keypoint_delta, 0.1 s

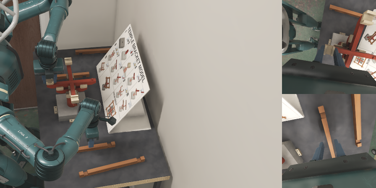R -64 1296 930, 0 100 0, 26 0 -96, 34. L -248 1162 1122, -5 98 21, 97 0 23, 30. Base. Camera 2200, 8 73 68, 99 -11 0

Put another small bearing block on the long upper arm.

R500500500 L500503500494500499506500501
